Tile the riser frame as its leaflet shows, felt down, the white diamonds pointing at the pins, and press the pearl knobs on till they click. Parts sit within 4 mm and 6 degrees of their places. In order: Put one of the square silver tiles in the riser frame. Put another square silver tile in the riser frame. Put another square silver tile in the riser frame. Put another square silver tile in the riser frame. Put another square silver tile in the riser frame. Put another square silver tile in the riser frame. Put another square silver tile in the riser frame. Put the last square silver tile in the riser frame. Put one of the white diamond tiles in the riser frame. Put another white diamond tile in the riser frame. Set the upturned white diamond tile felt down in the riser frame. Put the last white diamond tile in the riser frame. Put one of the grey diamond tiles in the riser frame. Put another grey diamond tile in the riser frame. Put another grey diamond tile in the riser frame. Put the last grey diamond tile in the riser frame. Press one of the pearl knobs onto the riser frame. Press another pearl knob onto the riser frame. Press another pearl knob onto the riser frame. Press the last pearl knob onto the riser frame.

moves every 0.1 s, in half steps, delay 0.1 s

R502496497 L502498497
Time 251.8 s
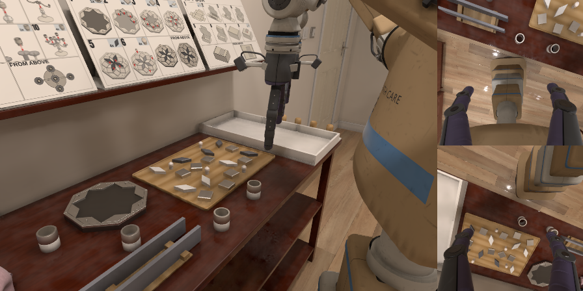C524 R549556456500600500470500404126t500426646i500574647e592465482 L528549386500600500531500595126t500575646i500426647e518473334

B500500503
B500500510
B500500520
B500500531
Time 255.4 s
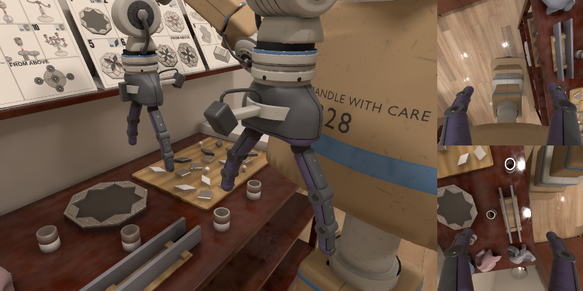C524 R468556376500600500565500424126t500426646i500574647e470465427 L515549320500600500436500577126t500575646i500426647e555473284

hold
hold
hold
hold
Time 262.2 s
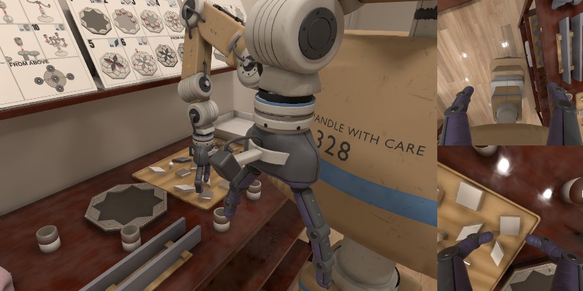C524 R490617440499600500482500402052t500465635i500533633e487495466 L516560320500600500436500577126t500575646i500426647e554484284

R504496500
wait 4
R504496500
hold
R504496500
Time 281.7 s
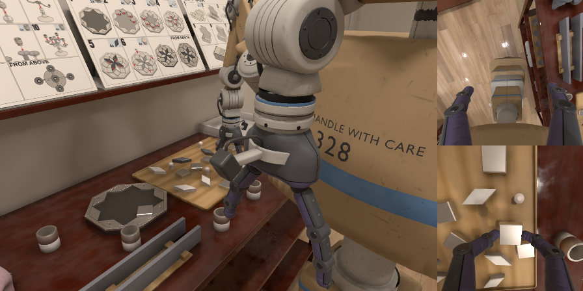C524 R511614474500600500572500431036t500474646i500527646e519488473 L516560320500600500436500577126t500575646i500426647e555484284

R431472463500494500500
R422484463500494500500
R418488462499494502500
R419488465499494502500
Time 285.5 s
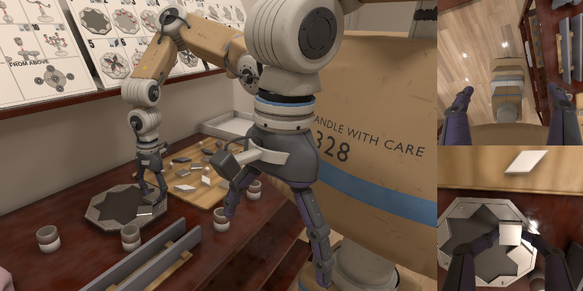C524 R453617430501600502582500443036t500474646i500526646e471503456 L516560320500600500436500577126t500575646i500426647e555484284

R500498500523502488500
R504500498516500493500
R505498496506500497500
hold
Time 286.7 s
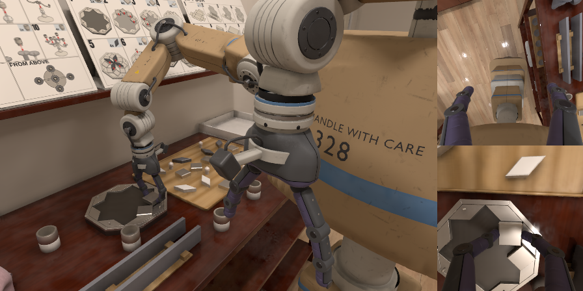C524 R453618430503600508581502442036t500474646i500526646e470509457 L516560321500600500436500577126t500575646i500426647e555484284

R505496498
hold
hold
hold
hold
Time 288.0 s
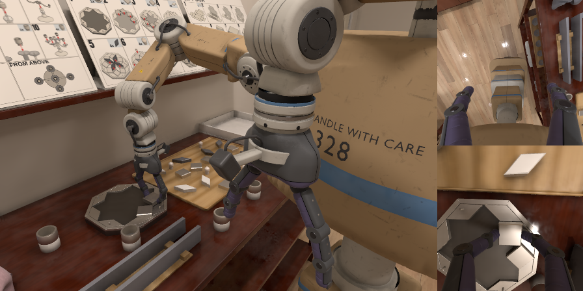C524 R453618430503600507582501442036t500474646i500526646e471509457 L516560320500600500436500577126t500575646i500426647e554484284

R503498502
R503500502
hold
hold
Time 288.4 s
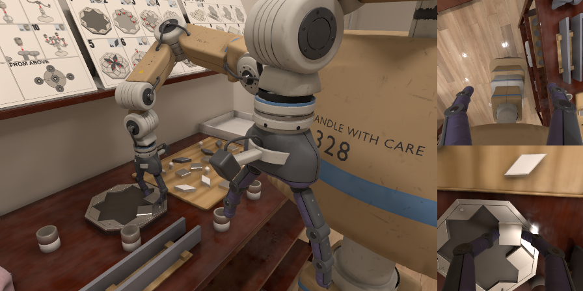C524 R453618430503600507582501442036t500474646i500526646e471510457 L516560320500600500436500577126t500575646i500426647e554484284

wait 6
R504498500
R505498498
hold
R504500500i500488497
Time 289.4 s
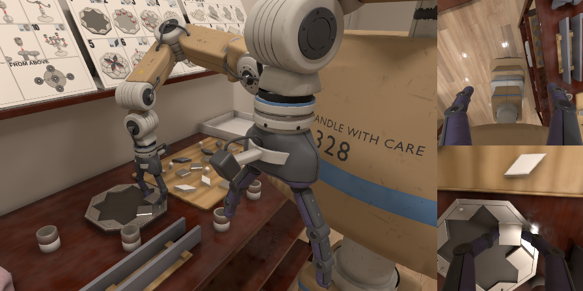C524 R454618430503600507582501442035t500474646i500526646e471510457 L516560320500600500436500577126t500575646i500426647e554484284

hold
hold
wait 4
R503500499
hold
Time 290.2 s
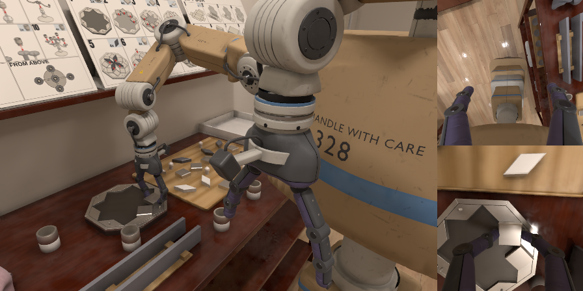C524 R454618430503600507582501442035t500474646i500526646e471510457 L516560320500600500436500577126t500575646i500426647e554484284

hold
Rt500508498i500491499
Rt500503500i500497500
Rt500499500i500501500
Rt500497500i500503500
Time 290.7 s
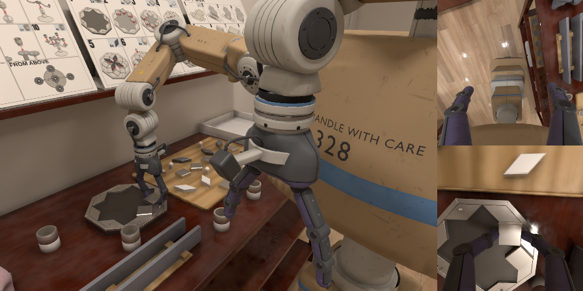C524 R454618430504600507582501442036t500473646i500526646e471510457 L516560320500600500436500577126t500575646i500426647e554484284

Rt500497499i500504500
hold
Ri500505501
hold
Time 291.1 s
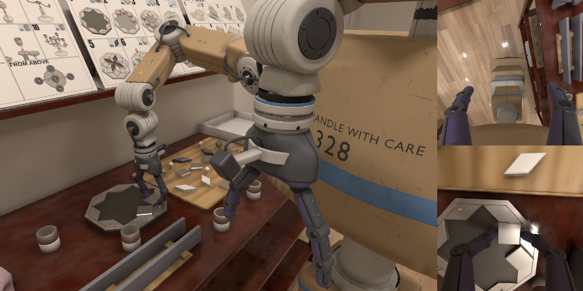C524 R454619430503600507582501442040t500469646i500526645e471510457 L516560320500600500436500577126t500575646i500426647e554484284

Ri500506501
Ri500506502
Ri500506502
Ri500506502
Ri500507502
Ri500504502
Rt500503500i500497501
R504498500t500507499i500491499
R504498500t500509498i500488498
R504498500t500498500i500504501
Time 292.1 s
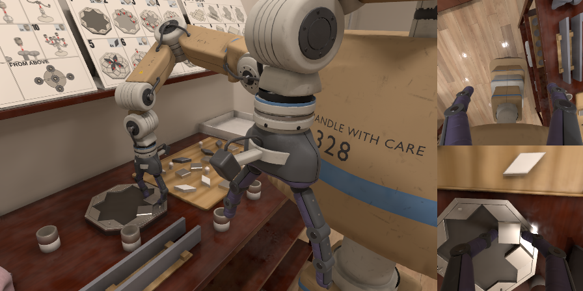C524 R454618429503600506582501442038t500471646i500526646e471510457 L516560320500600500436500577126t500575646i500426647e554484284

R505498498t500497501
R505498498t500497501i500507502
Ri500507502
Ri500507502
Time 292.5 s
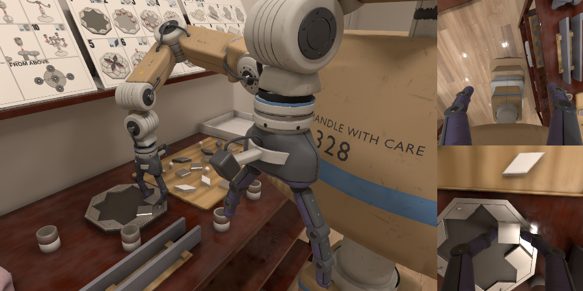C524 R454618429503600507582501442041t500469646i500527646e471510457 L516560320500600500436500577126t500575646i500426647e554484284

Rt500501500i500508502
Ri500508502
Ri500508502
Ri500509502
hold
Ri500509502
Rt500498500i500511502
R506494501i500511502
R506488501i500511502
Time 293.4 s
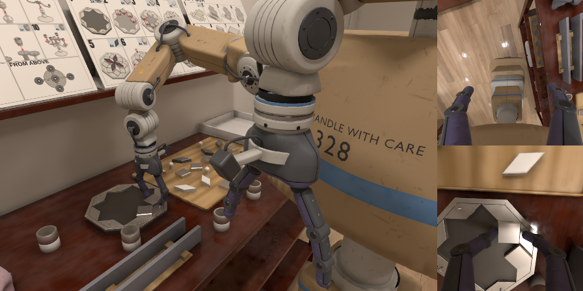C524 R454618429503600506582501442048t500468646i500533647e471510457 L516560320500600500436500577126t500575646i500426647e554484284

R506482501
R503476502499502502500i500497499
R510480503499508502500i500493499
R519486506499514502500t500501499i500498498
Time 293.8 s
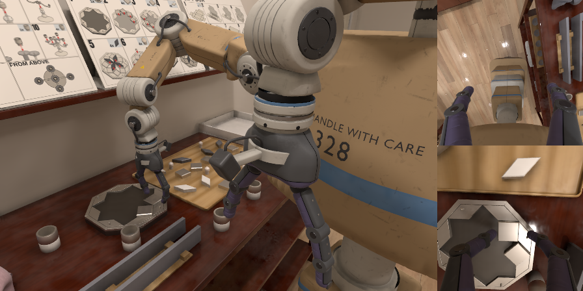C524 R454615429503600506581501441053t500468646i500537648e471506457 L516560320500600500436500577126t500575646i500426647e555484284

R531488515499524502500t500505499i500493498
R538486522499530502500t500499500i500498499
R542486526499536502500
R542488531499538502500
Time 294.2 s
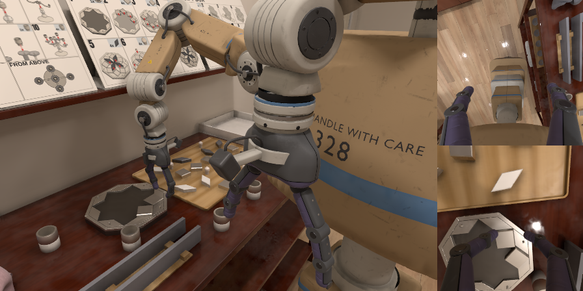C524 R461613432502600505569502428045t500469646i500532646e474500457 L516560320500600500436500577126t500575646i500426647e555484284

R539490536500538500500
R538490538500538500500t500499500i500501500
R539492541499536502500
R540494539499536502500t500499500
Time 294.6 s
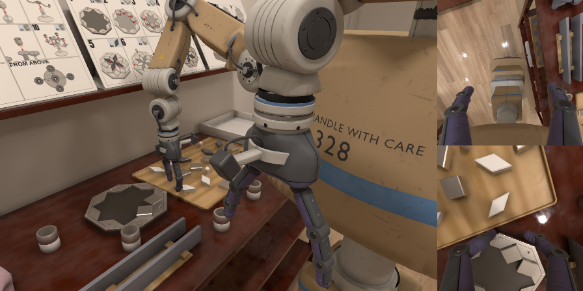C524 R470612441503600504544502410049t500467646i500532646e481491459 L516560320500600500436500577126t500575646i500426647e554484284

R541494537499538502500
R543494534499538502500
R548496529499538502500
R550498521499536502500
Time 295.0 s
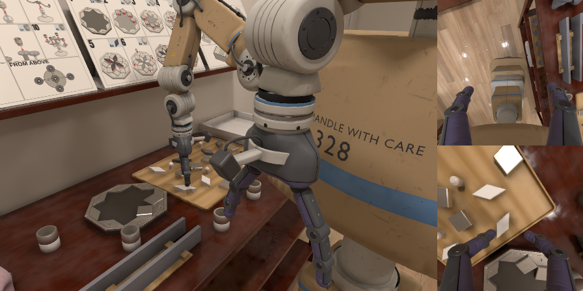C524 R477611447502600503520502402049t500466646i500533646e485488460 L516560320500600500436500577126t500575646i500426647e554484284

R551500515499536502500
R552500514499538502500
R553502512499538502500
R557504509499538502500
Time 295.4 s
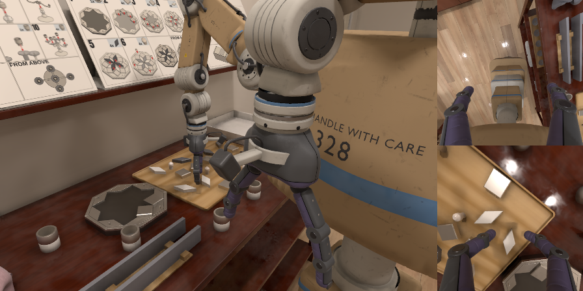C524 R488612450502600501490501401049t500466646i500533646e489486462 L516560320500600500436500577126t500575646i500426647e554484284

R556506511501538503500
R555506513501538503500
R551508515499538502500
R550510517499536502500
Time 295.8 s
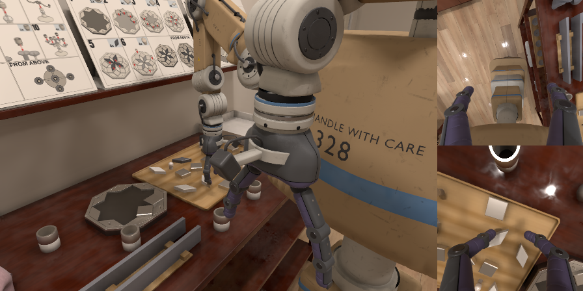C524 R498613452500600501466501406049t500466646i500533646e492487464 L516560320500600500436500577126t500575646i500426647e554484284

R546512517499534502500
R539512516499530502500
R530510512499518502500
R523510508500506500500
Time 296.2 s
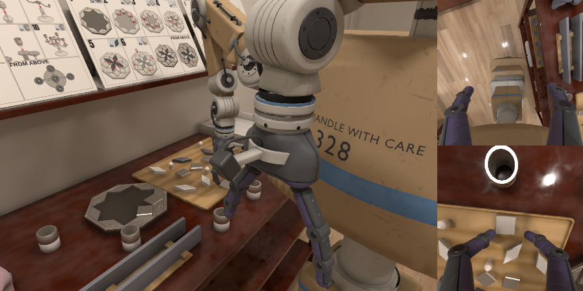C524 R506617455499600500445500416049t500466646i500533646e494492468 L516560320500600500436500577126t500575646i500426647e554484284

R513512505
R506516501
R503516499
R502514501
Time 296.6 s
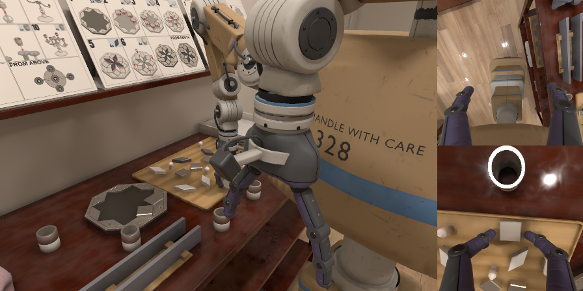C524 R508620456500600500445500417049t500466646i500533646e493496470 L516560320500600500436500577126t500575646i500426647e554484284

R503508502
R504504500
hold
hold
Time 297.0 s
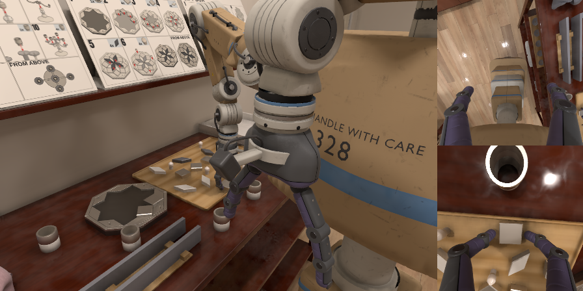C524 R508622456500600501445500417049t500466646i500533646e492498470 L516560320500600500436500577126t500575646i500426647e554484284

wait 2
Rt500505500i500496500
hold
Rt500505500i500496500
Rt500505500i500496500
Rt500505500i500496500
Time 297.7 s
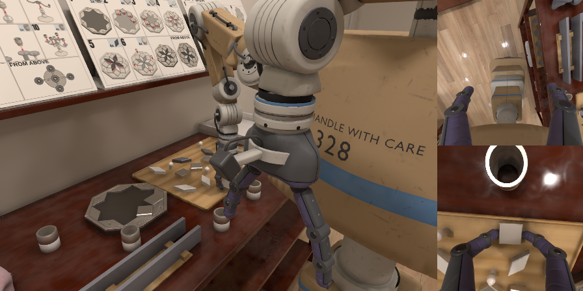C524 R508622456500600501445500417041t500471646i500529646e492498470 L516560320500600500436500577126t500575646i500426647e554484284

Rt500501500i500500501
Rt500503499i500496499
Rt500506498i500490498
hold
Rt500507498i500489497
Ri500490498
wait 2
R503490499
R503484499
R503476499
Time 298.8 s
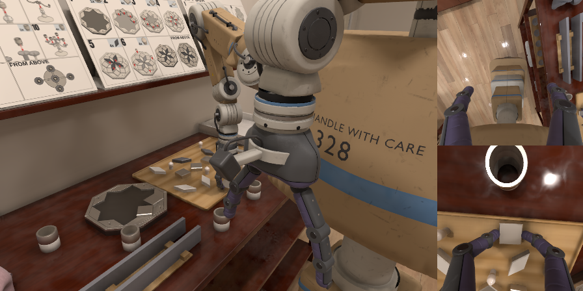C524 R508621456500600501445500417037t500474646i500527646e492497470 L516560320500600500436500577126t500575646i500426647e554484284

R500470500500502500500
R488468498500504500500
R476468493500510500500
R453470489499520502500
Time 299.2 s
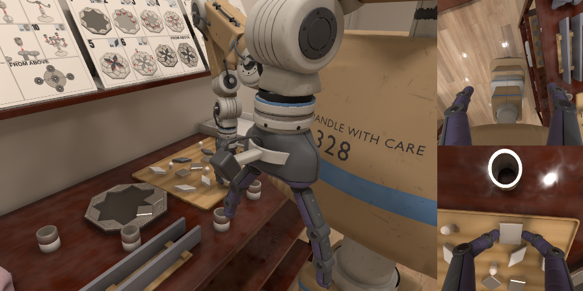C524 R507616455500600501444500417037t500474646i500527647e494491468 L516560320500600500436500577126t500575646i500426647e554484284

R431474488499528502500
R415478491500532500500
R405482492500536500500
R400486489500538500500
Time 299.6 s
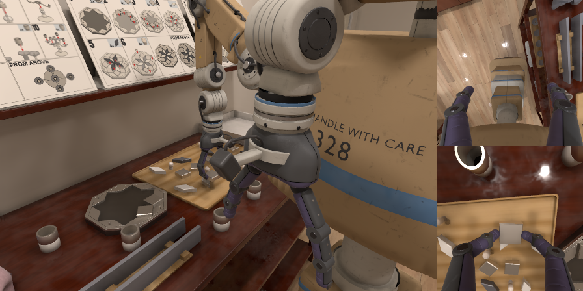C524 R490611453500600501428500431037t500474646i500527647e491483461 L516560320500600500436500577126t500575646i500426647e554484284

R399492484499538502500
R405496473499536502500
R407500466501538503500
R411502459501538503500
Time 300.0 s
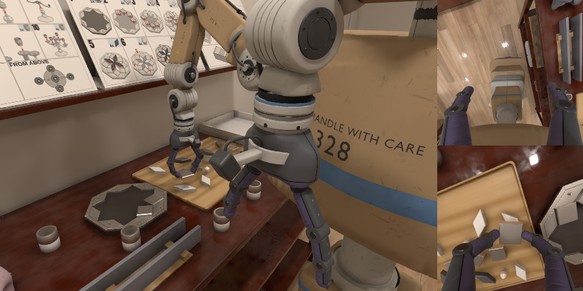C524 R469610449500600500412500453037t500474646i500527647e485486459 L516560320500600500436500577126t500575646i500426647e554484284

R412504457499536502500
R421506462499534502500
R428508468500530500500
R445510480502518501500
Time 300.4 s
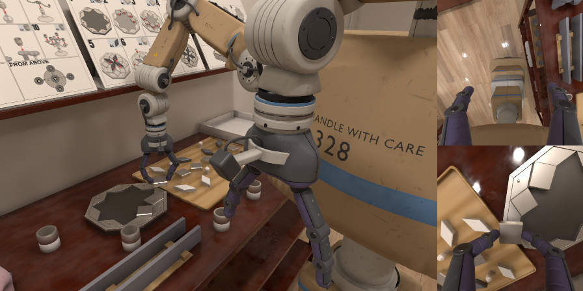C524 R452611442500600500403500474037t500474646i500527647e479493459 L516560320500600500436500577126t500575646i500426647e554484284

R463510488501508503500
R482512495
R497514498
R502514501
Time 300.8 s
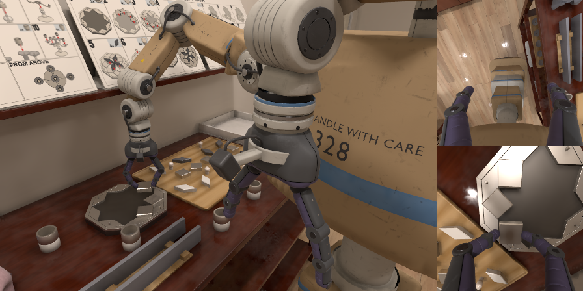C524 R443614439500600501401500483037t500474646i500527647e475501459 L516560320500600500436500577126t500575646i500426647e555484284

R502512501
R502504501
R504500500500500500500
hold
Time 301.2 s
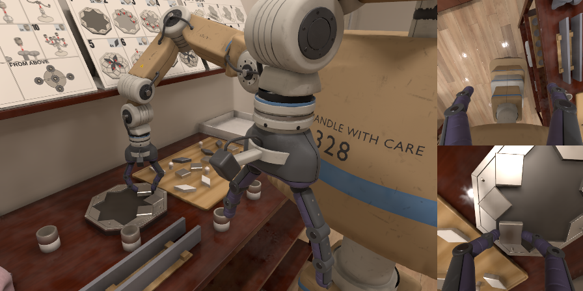C524 R443617439499600501402499483036t500474646i500527647e475504459 L516560320500600500436500577126t500575646i500426647e555484284

R503496499
hold
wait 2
R506498501
R506500501
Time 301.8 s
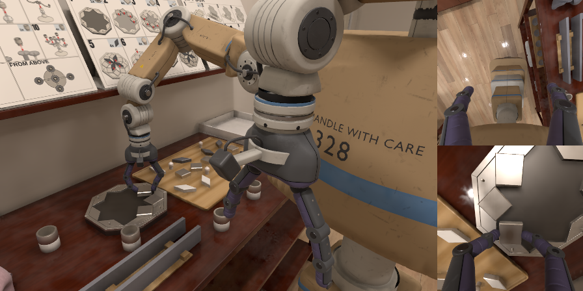C524 R443618439500600501402500483036t500474646i500527647e475504459 L516560320500600500436500577126t500575646i500426647e555484284

R506500501
R508500502
R508498502
R507496504
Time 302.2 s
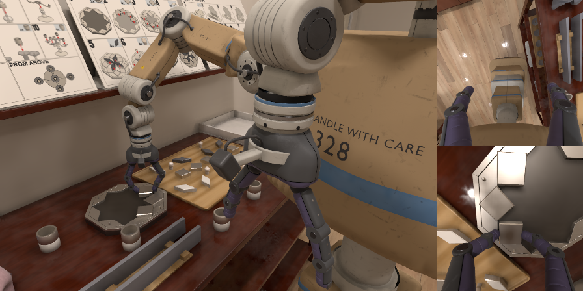C524 R444618440500600501402500483036t500474646i500527647e475504459 L516560320500600500436500577126t500575646i500426647e555484284

hold
R505496503
hold
Rt500506499i500489497
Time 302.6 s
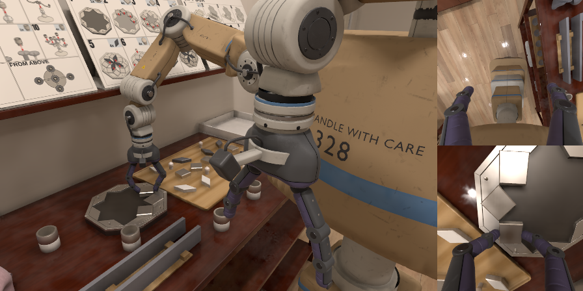C524 R444618440500600500402500483036t500474646i500527647e475503459 L516560320500600500436500577126t500575646i500426647e555484284

hold
hold
hold
Rt500503499i500495499
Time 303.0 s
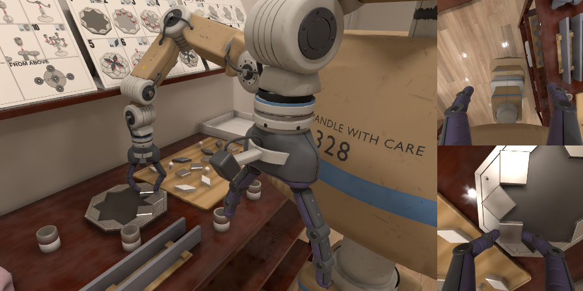C524 R444618440500600501402500483036t500474646i500527646e475503460 L516560320500600500436500577126t500575646i500426647e554484284

Rt500500499i500500501
Rt500498500i500502500
Rt500496500i500504500
hold
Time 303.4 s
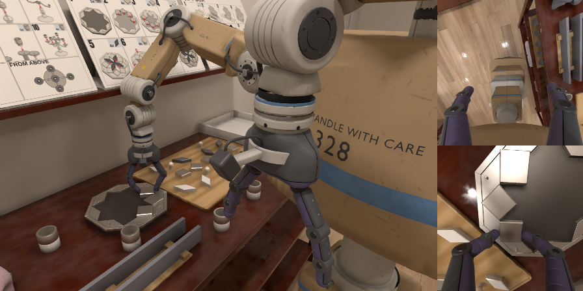C524 R444618440500600501402500483039t500473646i500529647e475503460 L516560320500600500436500577126t500575646i500426647e555484284

Rt500496500
Ri500501500
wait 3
R503490499
R503484499
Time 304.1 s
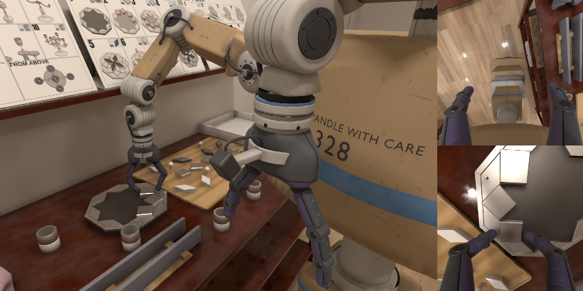C524 R444618440500600501401500483047t500468646i500531647e475503459 L516560320500600500436500577126t500575646i500426647e554484284

R504478500
R505476503
R514474515
R523476532t500499500i500501500
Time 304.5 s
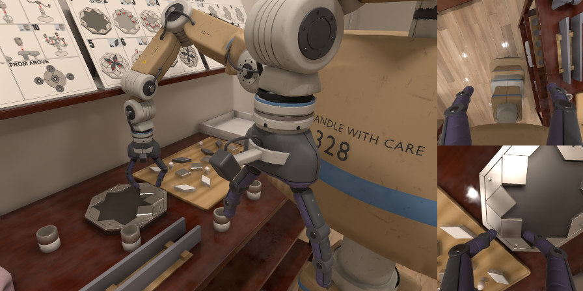C524 R445614441499600501401500483047t500468646i500531647e477498459 L516560320500600500436500577126t500575646i500426647e554484284

R539476552
R552476566500502500500t500499500i500502500
R561480578t500499500i500501500
R564486582t500499500i500501500
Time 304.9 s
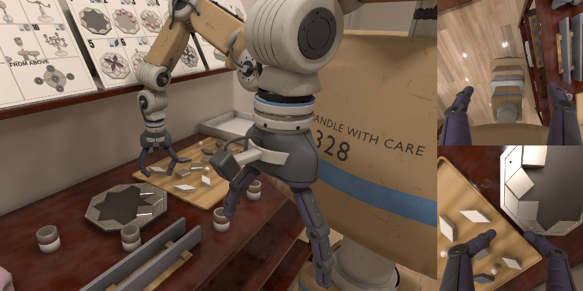C524 R453610452499600501401499484049t500467646i500533647e482491460 L516560320500600500436500577126t500575646i500426647e554484284

R564492585498502499500
R563496584
R565506588500502500500
R564514585
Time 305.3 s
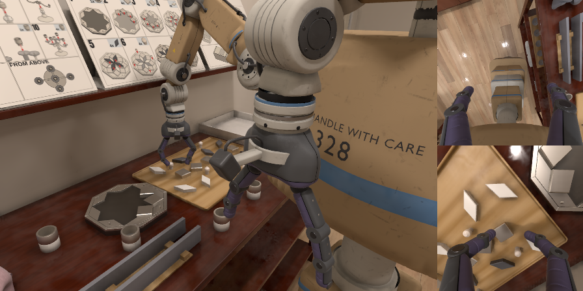C524 R466609470500600500401500485050t500466646i500533647e489486462 L516560320500600500436500577126t500575646i500426647e554484284

R558522577
R549526564
R536526546503502499500
R525524528
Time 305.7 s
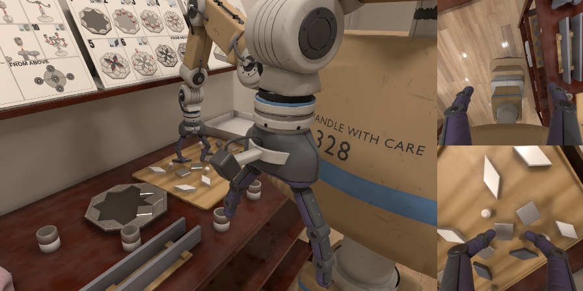C524 R477615485500600500401500485050t500466646i500533647e492490466 L516560320500600500436500577126t500575646i500426647e554484284

R513520514
R505518503500500500500
R503516499
R502514497
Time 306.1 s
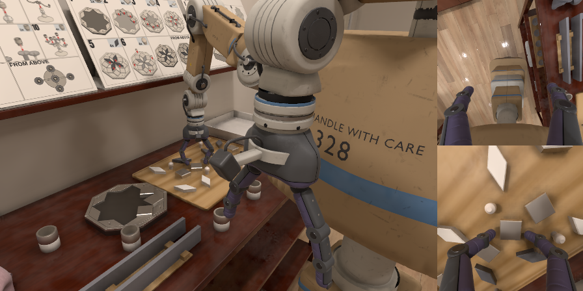C524 R479620488500600500401500486050t500466646i500533647e491495468 L516560320500600500436500577126t500575646i500426647e554484284

R503508499
R503504499
hold
hold
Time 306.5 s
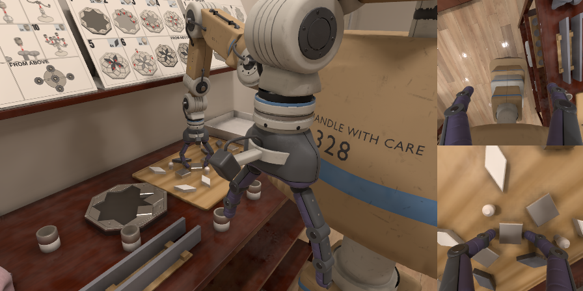C524 R479622487500600501401500486050t500466646i500533647e490498469 L516560320500600500436500577126t500575646i500426647e554484284

hold
hold
R501498498
hold
R501498498
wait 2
Rt500505500i500495500
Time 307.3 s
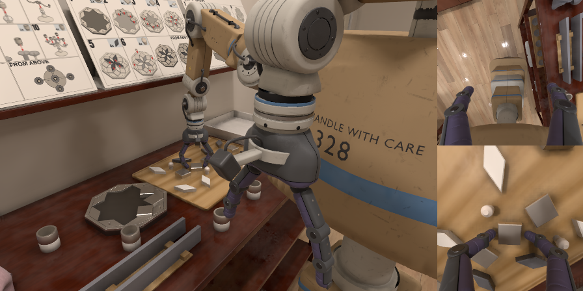C524 R479622487500600501401500486050t500466646i500533647e490498469 L516560320500600500436500577126t500575646i500426647e554484284

hold
Rt500505500i500495500
Rt500505500i500495500
Rt500505500i500495500
Rt500501500i500499500
Rt500503499i500494498
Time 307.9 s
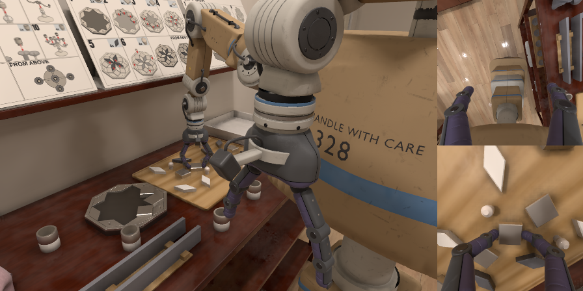C524 R479622487500600501401500486038t500472646i500527647e490498469 L516560320500600500436500577126t500575646i500426647e554484284

Rt500506498i500489497
hold
Rt500507498
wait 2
R502490501
R502482501
R503474499
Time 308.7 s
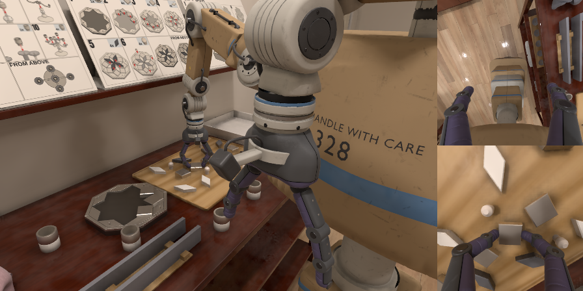C524 R479621487500600501401500486037t500473646i500526647e490497469 L516560320500600500436500577126t500575646i500426647e555484284

R502468497
R495462493500496500500
R487462486500492500500
R475462472500484500500
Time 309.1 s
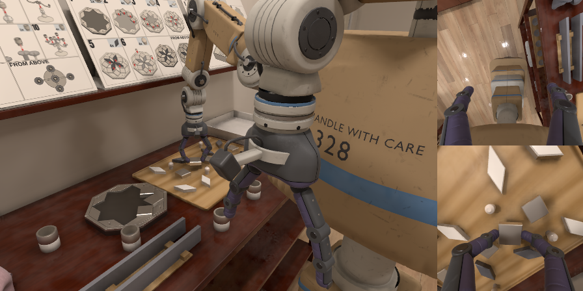C524 R477614486500600501401500483037t500473646i500526647e492490467 L516560320500600500436500577126t500575646i500426647e554484284

R458464460499476502500
R446470446500470500500
R441480439500468500500
R437488437500468500500e467500477
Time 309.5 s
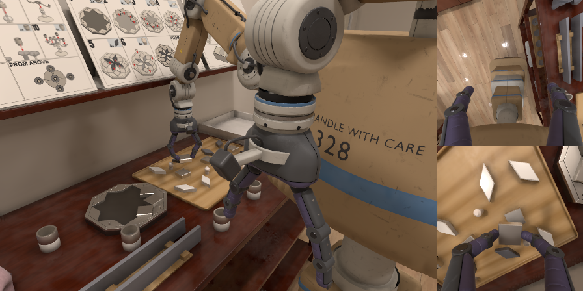C524 R467609475500600501407500464037t500473646i500526647e489486462 L516560320500600500436500577126t500575646i500426647e554484284

R438494435498468499500
R438494435497468501500
R438494439499468502500
R439496442499468502500
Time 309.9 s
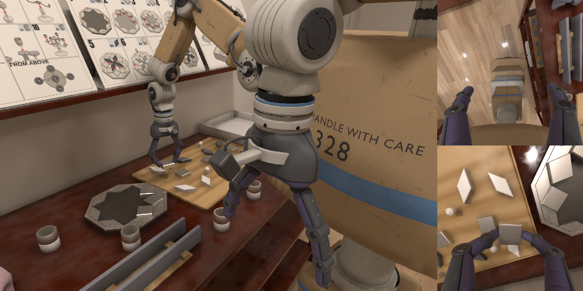C524 R455608464500600500416500446037t500473646i500526647e484487459 L516560320500600500436500577126t500575646i500426647e554484284

R503496499500500500500
hold
hold
hold
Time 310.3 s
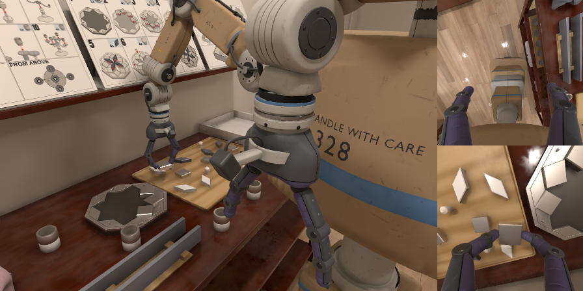C524 R454608462500600500417500444037t500473646i500526647e483487458 L516560320500600500436500577126t500575646i500426647e555484284

hold
R500498500
R493498492499496502500
R482498483499490502500
R470498472502484501500
R455498461501480503500
